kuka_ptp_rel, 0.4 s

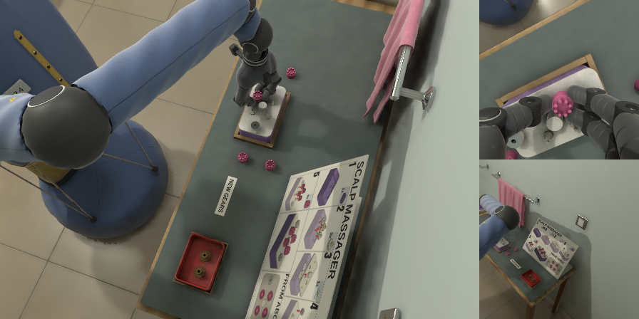R joints 120 -7 -108 93 -66 29 121, 643 281 85, -1 0 -100, 34 94 0, 15, tips 0 -19 175, 15 19 177, -15 18 176. Torso joints 479. Camera 942 -239 1114, -23 30 -93, 87 48 -5

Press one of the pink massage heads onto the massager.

PTP_REL {A1 0.27, A2 0.14, A3 0.22, A4 -0.01, A5 -0.24, A6 0.28, A7 -0.13}
GRIP(17.1)
